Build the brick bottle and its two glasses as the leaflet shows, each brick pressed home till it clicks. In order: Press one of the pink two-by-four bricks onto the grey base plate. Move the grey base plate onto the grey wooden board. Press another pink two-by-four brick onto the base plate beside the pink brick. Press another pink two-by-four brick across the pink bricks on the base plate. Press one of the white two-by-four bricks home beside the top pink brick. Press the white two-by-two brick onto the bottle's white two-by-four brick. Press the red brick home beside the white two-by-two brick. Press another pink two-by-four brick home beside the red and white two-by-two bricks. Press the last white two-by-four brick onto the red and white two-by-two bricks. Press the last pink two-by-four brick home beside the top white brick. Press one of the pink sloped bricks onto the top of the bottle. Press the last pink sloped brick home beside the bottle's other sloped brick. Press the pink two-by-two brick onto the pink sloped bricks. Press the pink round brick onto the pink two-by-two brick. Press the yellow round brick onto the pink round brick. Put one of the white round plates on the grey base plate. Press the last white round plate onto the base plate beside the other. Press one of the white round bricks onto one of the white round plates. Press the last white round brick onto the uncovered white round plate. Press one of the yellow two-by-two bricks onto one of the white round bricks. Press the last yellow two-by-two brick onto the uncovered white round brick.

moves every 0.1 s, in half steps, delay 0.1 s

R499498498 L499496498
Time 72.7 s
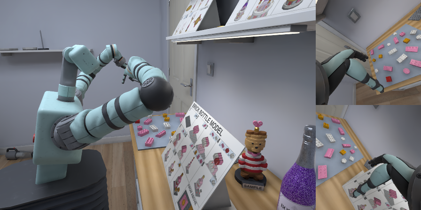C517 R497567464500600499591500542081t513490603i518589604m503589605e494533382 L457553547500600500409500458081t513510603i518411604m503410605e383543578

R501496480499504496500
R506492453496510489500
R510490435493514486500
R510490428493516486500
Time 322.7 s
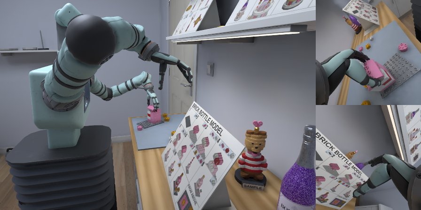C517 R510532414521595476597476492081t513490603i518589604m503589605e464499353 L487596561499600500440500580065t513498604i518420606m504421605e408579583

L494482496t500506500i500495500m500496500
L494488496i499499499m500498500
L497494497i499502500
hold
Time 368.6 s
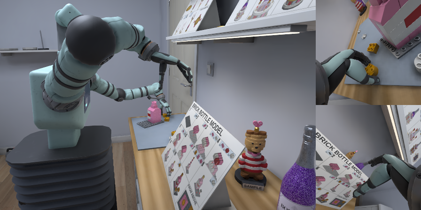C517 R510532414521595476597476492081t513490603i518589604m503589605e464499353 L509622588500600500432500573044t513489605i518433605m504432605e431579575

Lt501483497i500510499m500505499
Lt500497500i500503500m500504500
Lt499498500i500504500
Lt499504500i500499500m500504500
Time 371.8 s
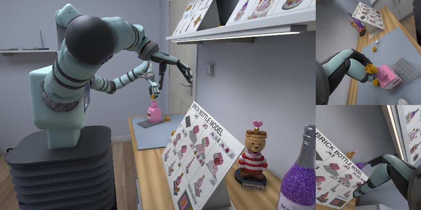C517 R510532414521595476597476492081t513490603i518589604m503589605e464499353 L489582564497600498440500580026t513480604i518442605m503440606e413570587

Lt500495499i500503499
hold
hold
Lt500494499i499504499m501502499
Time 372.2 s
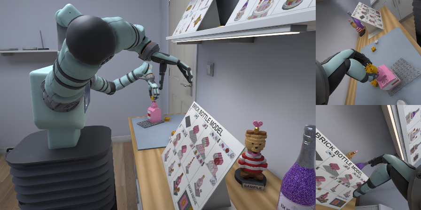C517 R510532414521595476597476493081t513490603i518589604m503589605e464499353 L489582564497600497440500580026t513480604i518441605m503440606e413570587

Lt500493499i499505499
Lt501492498
Lt501491498i500506499m500503499
hold
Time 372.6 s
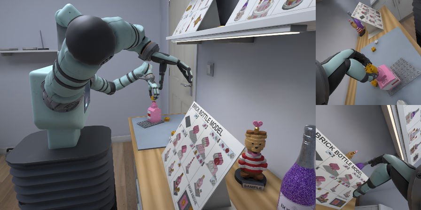C517 R510532414521595476597476492081t513490603i518589604m503589605e464499353 L489582564497600497440500580026t513479604i517441605m504440605e413570587

L499502498501500497500t501490498
L500508500502500495500t501491498
L498508501e500520489
L497506499501502497500
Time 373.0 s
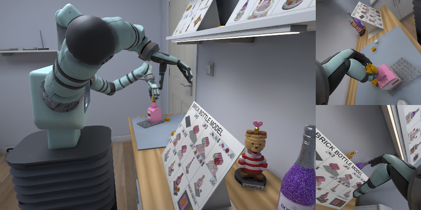C517 R510532414521595476597476492081t513490603i518589604m503589605e464499353 L489584564499600498440501580026t513479604i518442605m503440605e413573586

L499502498t500492498
L499500498500500500500
hold
hold
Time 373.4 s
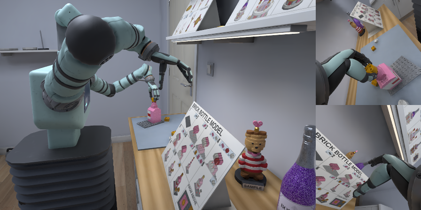C517 R510532414521595476597476492081t513490603i518589604m503589605e464499353 L489585564500600498440501580026t512479604i518442605m503440605e413574585

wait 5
L497496499498498501500
L497498499497496503500
hold
L499498498
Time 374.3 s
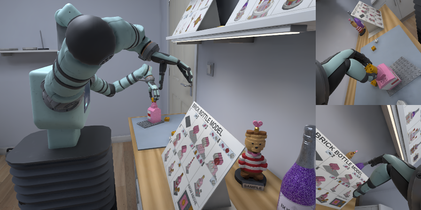C517 R510532414521595476597476492081t513490603i518589604m503589605e464499353 L489585564498600497439501579026t512479604i518442605m503440605e413573585

L499500498
hold
L497500499
L498500501t501491498
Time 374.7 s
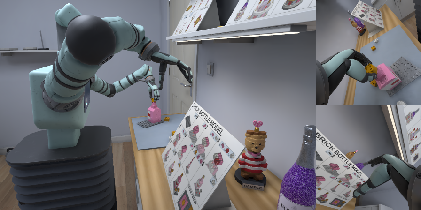C517 R510532414521595476597476492081t513490603i518589604m503589605e464499353 L489585564498600497439501579026t512479604i518442605m503440605e413574585

hold
Li499506498
hold
Lt501490498i499507498
Lt502488497i499508498m501504499
Lt502487497i500509498
Lm500505499
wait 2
Lt501490498i499507499m500503499
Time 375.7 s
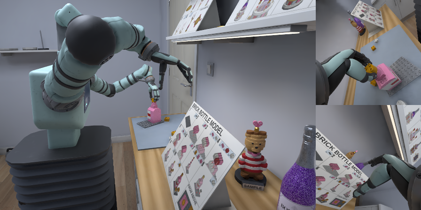C517 R510532414521595476597476492081t513490603i518589604m503589605e464499353 L489585564498600497439501579025t513479604i518442605m503440605e413574585

L497494499t500496500i500502500m500501500
L497488499t500501500i500499500m500499500
L497482499t500501500m500499500
L499480498501500497500t500501500i500498500m500498500
L499480496t500502500i500498500m500497500
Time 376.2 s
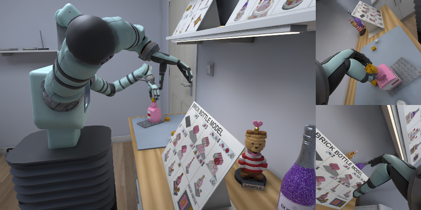C517 R511532414521595476597476493081t513490603i518589604m503589605e464499353 L489583564498600497439501579029t512481604i518440605m503439605e413572586

L499482496504500499500t500506500i500495500m500495500
L501484497504500499500t500506500i500495500
Li500496500
Lt500503500
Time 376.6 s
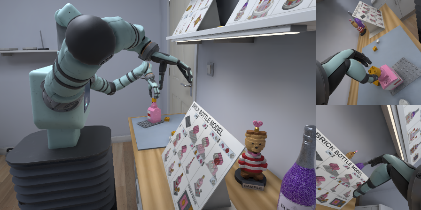C517 R510532414521595476597476492081t513490603i518589604m503589605e464499353 L490580564500600499439500579039t512486605i518435605m503434605e414570587

Li500499500
hold
Lt500496500i500503500m500503500
Lt500494500i500505500m500505500
L497496497502500499500m500505500
Lt500495500i500505500m500505500
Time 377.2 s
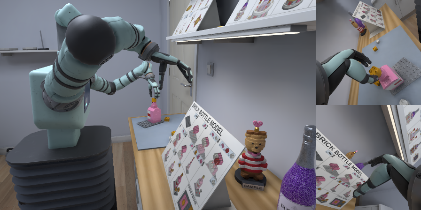C517 R510532414521595476597476492081t513490603i518589604m503589605e464499353 L490580564500600499439500579034t512484605i518438605m503437605e414570587

Lt500496500i500505500m500505500
Lt500496500i500505500m500505500
Lt500496500i500505500m500505500
Lt500495500i500505500m500506500
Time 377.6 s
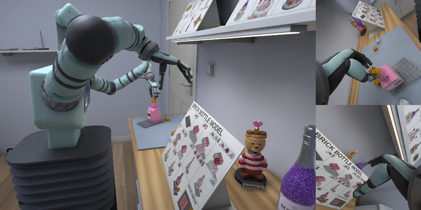C517 R510532414521595476597476492081t513490603i518589604m503589605e464499353 L490580564500600500439500579023t512479605i518444605m503443605e414570587

Lt500495500i500505500m500506500
Lt500495500i500505500m500506500
Lt500495500i500505500m500506500
Lt500495500i500505500m500506500
